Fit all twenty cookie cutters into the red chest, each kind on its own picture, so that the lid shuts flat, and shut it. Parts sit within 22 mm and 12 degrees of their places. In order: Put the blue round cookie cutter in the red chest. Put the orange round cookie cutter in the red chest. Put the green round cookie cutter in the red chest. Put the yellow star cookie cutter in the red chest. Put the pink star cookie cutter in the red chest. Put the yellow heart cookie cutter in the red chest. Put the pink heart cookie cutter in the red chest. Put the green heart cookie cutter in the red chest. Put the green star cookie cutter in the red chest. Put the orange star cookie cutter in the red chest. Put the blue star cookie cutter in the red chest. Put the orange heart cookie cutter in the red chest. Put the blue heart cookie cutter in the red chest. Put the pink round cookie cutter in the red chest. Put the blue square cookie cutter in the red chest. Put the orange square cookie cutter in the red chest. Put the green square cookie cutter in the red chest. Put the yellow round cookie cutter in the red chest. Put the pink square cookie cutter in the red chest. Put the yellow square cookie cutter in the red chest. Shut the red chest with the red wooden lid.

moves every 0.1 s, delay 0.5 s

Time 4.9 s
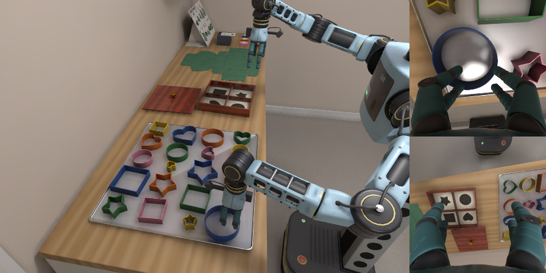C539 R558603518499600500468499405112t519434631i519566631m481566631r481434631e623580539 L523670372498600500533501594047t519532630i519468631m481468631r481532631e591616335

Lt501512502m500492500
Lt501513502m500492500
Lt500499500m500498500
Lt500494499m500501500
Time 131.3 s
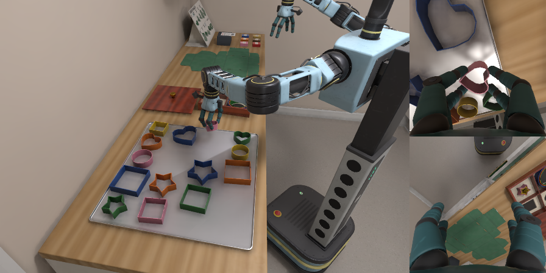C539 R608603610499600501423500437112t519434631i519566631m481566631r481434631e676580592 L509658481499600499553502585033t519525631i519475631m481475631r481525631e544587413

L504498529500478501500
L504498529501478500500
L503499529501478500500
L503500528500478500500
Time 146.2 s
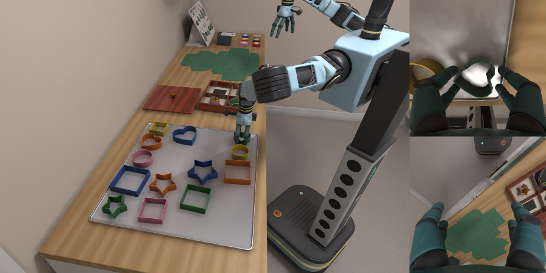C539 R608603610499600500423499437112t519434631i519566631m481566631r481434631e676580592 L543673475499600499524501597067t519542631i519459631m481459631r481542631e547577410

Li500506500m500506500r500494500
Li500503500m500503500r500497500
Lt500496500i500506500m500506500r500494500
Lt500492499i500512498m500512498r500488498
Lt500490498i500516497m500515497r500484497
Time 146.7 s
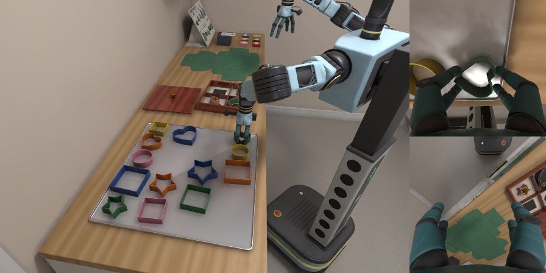C539 R608603610499600500423499437112t519434631i519566631m481566631r481434631e676580592 L543673475499600499524501597056t519537631i519464631m481463631r481536631e547577410

Lt500492499i500513498m500513498r500487498
Lt500494500i500510499m500510499r500490499
Lt500496500i500508499m500507499r500493499
Lt500497499i500506499m500506499r500494499
Li500505500m500505500r500495500
Lt500497500m500504500r500495500
L501498499m500505499
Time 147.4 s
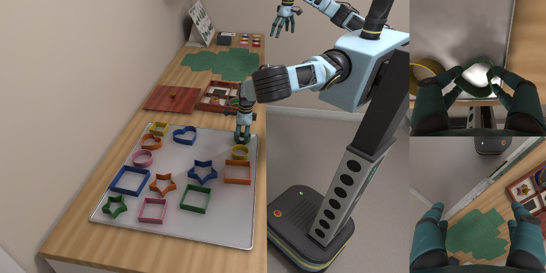C539 R608603610499600500423499437112t519434631i519566631m481566631r481434631e676580592 L543673475499600499524501597051t519533631i519466631m481467631r481533631e547577410

L501497500i500507499m500506499r500494499
L501491500t500496499m500507499r500493499
L501484500m500506499
L501476500i500506499
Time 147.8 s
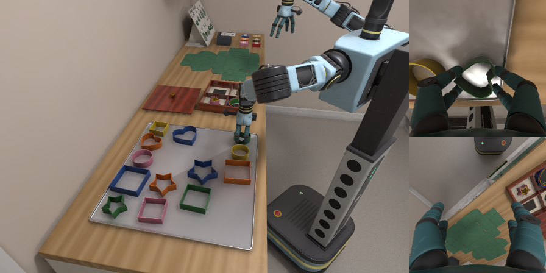C539 R608603610499600500423499437112t519434631i519566631m481566631r481434631e676580592 L543673475499600499524501597052t519534631i519466631m481466631r481534631e547577410

L501472499
L501472501
L500474504499498500500
L498480508499495500500
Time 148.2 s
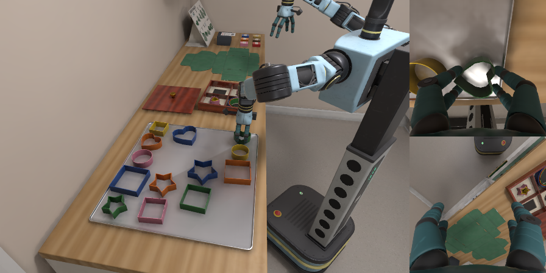C539 R608603610499600500423499437112t519434631i519566631m481566631r481434631e676580592 L543671475499600499524501597051t519534631i519466631m481466631r481534631e548577410

L496487514500492500500t500497500r500495499
L493494521500488500500
L491498527500484500500
L489500532500481500500
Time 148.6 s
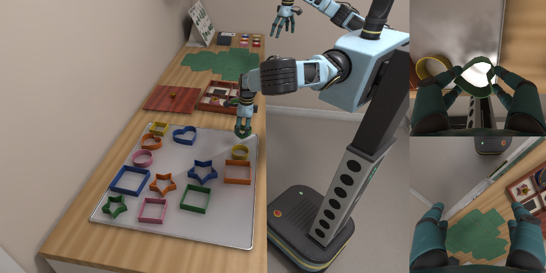C539 R608603610499600500423499437112t519434631i519566631m481566631r481434631e676580592 L543662475499600499524501597052t519534631i519466631m481466631r481534631e551571408

L487500535500479500500i500507499r500493499
L487499537500478500500t500495499m500506499r500492499
L487499538501477501500
L487499538501477501500
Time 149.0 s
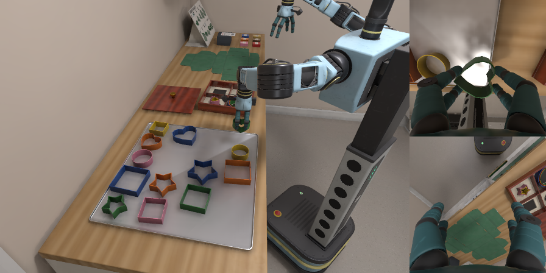C539 R608603610499600501423499437112t519434631i519566631m481566631r481434631e676580592 L541658480499600498513502599052t519534631i519466631m481466631r481534631e549574409

L487500538500477501500
L487500538500478501500t500497500r500494499
L487500539500478501500
L486499538500478501500
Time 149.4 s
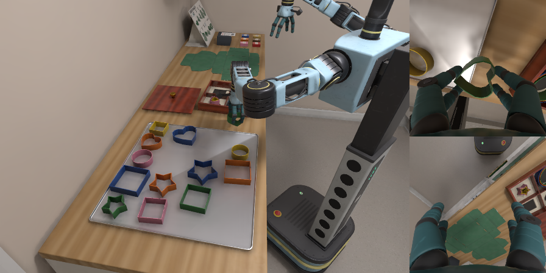C539 R608603610499600501423500437112t519434631i519566631m481566631r481434631e676580592 L537658492501600498488502599051t519534631i519466631m481466631r481534631e542592416

L487499538500478501500i500506500m500505500
L487499538500478501500m500506500
L487499538501477502500
L487499538501477502500
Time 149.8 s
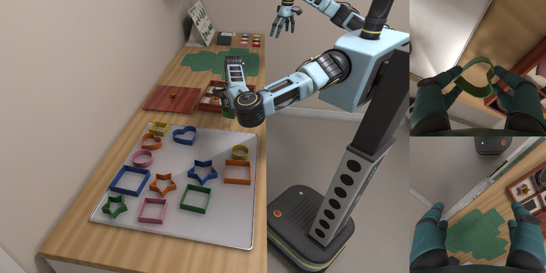C539 R608603610499600501423500437112t519434631i519566631m481566631r481434631e676580592 L532658506501600498462502592051t519534631i519466631m481466631r481534631e539609428

L487498539501477502500
L487498539500478501500
L486499538500478501500
L486499537501478501500
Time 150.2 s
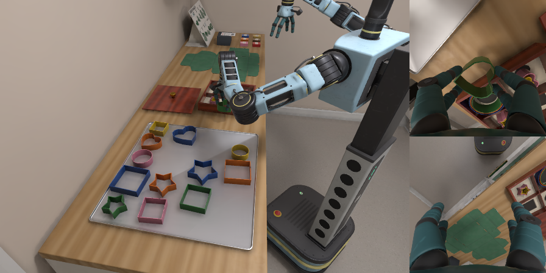C539 R608603610499600501423500437112t519434631i519566631m481566631r481434631e676580592 L527658519502600498439503579052t519534631i519466631m481466631r481534631e538617443

L485499536501478502500i500505499m500505499r500495500
L486499533501480502500
L488499528501483502500t500497500
L492500521501487502500
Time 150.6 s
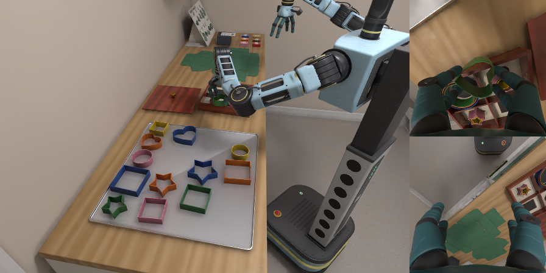C539 R608603610499600501423500437112t519434631i519566631m481566631r481434631e676580592 L522658532503600498420503560051t519534631i519466631m481466631r481534631e539619458

L495501514501492502500
L497502508500495501500i500506499r500494499
Lr500493499
L500502501
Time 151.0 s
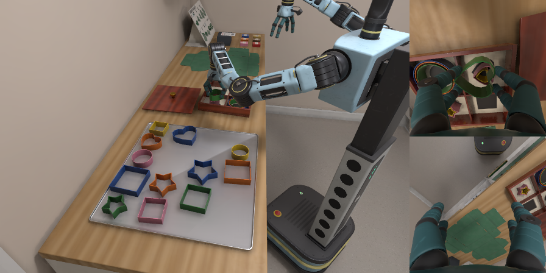C539 R608603610499600501423500437112t519434631i519566631m481566631r481434631e676580592 L517658545503600498407503538052t519534631i519466631m481466631r481534631e541617472

L501504499501500501500
L501507499
L501508499
L500507499
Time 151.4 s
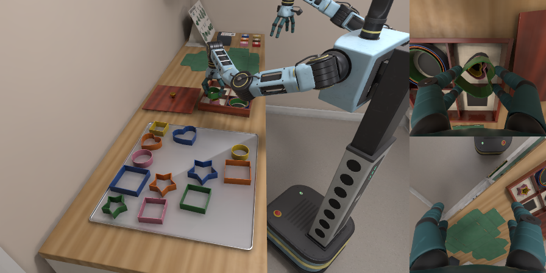C539 R608603610499600501423499437112t519434631i519566631m481566631r481434631e676580592 L515658550502600498404503528052t519534631i519466631m481466631r481534631e543615479

L501504499
L501502499
hold
hold
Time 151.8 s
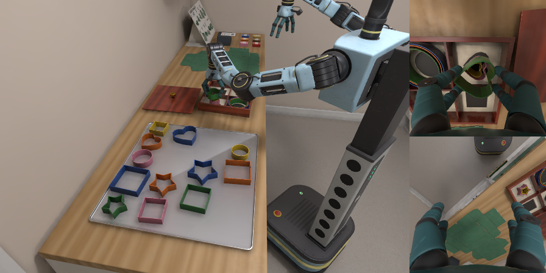C539 R608603610499600500423499437112t519434631i519566631m481566631r481434631e676580592 L515660550502600499404502528052t519534631i519466631m481466631r481534631e543616479

hold
hold
hold
hold
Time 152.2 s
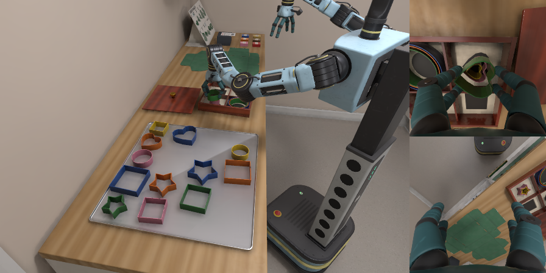C539 R608603610499600500423499437112t519434631i519566631m481566631r481434631e676580592 L515662550502600499404502528052t519534631i519466631m481466631r481534631e543616479

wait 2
L501500499
L501501499500499500500
L501502499
L501504499
L501506499
L501508499
L501509499
L501510499
L501511499
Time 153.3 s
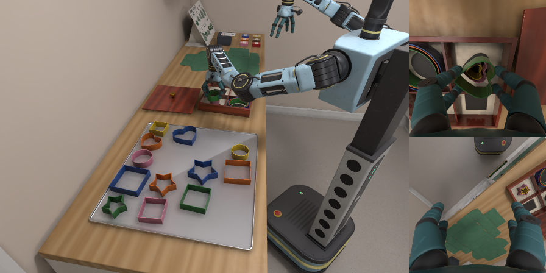C539 R608603610499600500423499437112t519434631i519566631m481566631r481434631e676580592 L515662550502600499404502527052t519534631i519466631m481466631r481534631e543616479

L501511499
L502510499
L502509499
L502507499
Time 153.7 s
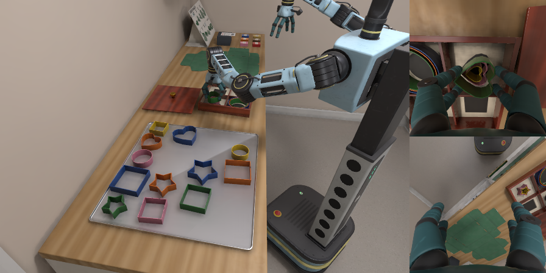C539 R608603610499600500423499437112t519434631i519566631m481566631r481434631e676580592 L515665550502600499404502527052t519534631i519466631m481466631r481534631e544617479

L501504499
L501502499
hold
hold
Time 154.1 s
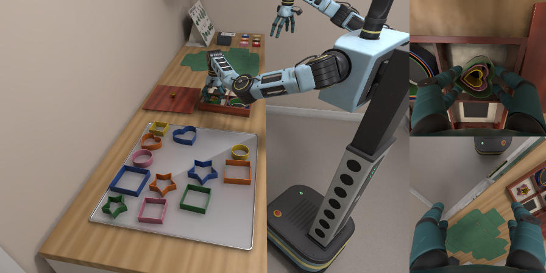C539 R608603610499600500423499437112t519434631i519566631m481566631r481434631e676580592 L515669550502600499404502527052t519534631i519466631m481466631r481534631e544618479

hold
hold
hold
hold
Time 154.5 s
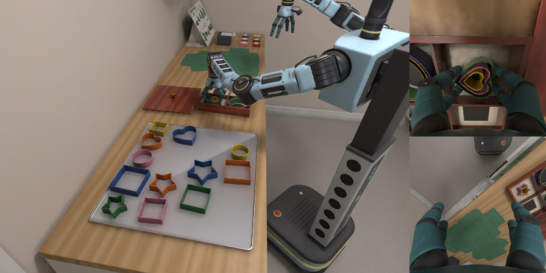C539 R608603610499600500423499437112t519434631i519566631m481566631r481434631e676580592 L515671550502600499404502527051t519534631i519466631m481466631r481534631e545619479

hold
Lt500498500i500503500m500503500r500497500
Lt500499500i500501500m500501500r500499500
Lt500502500i500498500m500498500r500502500
Lt500503500i500497500m500497500r500502500
Li500498500m500498500r500502500
Lt500501500
Lt500504500i500496500m500496500r500504500
Lr500504500
hold
Lm500498500
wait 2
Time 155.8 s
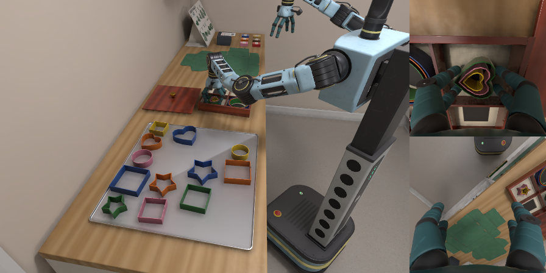C539 R608603610499600500423499437112t519434631i519566631m481566631r481434631e676580592 L515671550502600499404502527057t519537631i519464631m481464631r481536631e545619479

L501495499
L501490499
L501482499
L501475499
L501471499
L501470499
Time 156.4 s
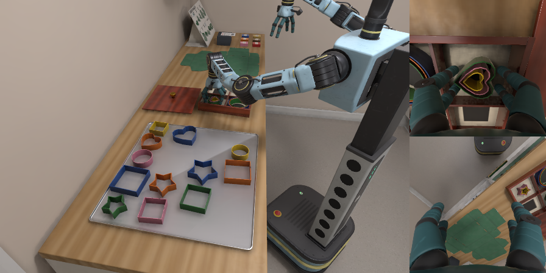C539 R608603610499600500423499437112t519434631i519566631m481566631r481434631e676580592 L515671550502600499404502527064t519540631i519460631m481460631r481540631e545619479

L502475499
L502481499
L501489499
hold
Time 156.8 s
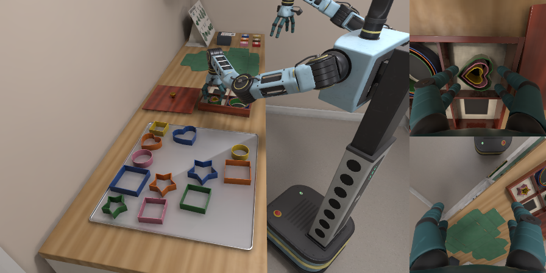C539 R608603610499600500423499437112t519434631i519566631m481566631r481434631e676580592 L515665550502600499404502527064t519540631i519460631m481460631r481540631e544618479

L501498499
hold
hold
B498502497
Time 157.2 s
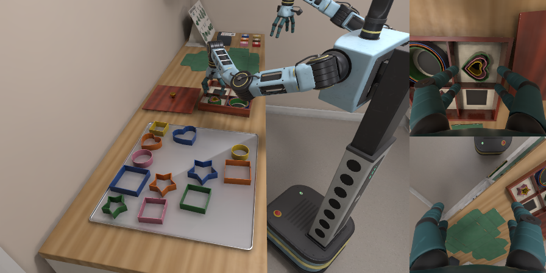C539 R608603610499600500423499437112t519434631i519566631m481566631r481434631e676580592 L515657550502600499404502527064t519540631i519460631m481460631r481540631e542615479

B493507489
B486515478
B478524467
B472531457
B467537448
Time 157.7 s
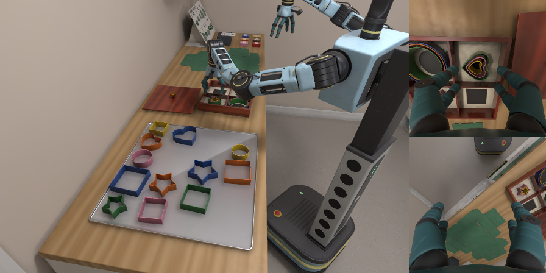C539 R608603610499600500423499437112t519434631i519566631m481566631r481434631e676580592 L515656550502600499404502527064t519540631i519460631m481460631r481540631e542614479

B462543441
B459547436
B458549433
B457550431
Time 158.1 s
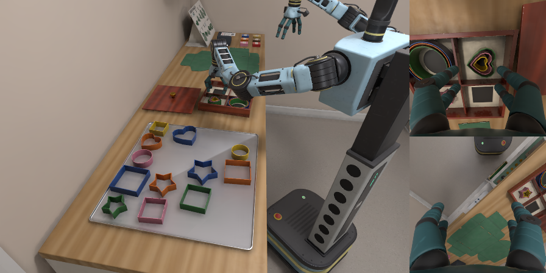C539 R618603603499600500418499443112t519434631i519566631m481566631r481434631e682580583 L520656551502600499406502534064t519540631i519460631m481460631r481540631e541614478

B457549432
B459547435
B463544441
B467538447
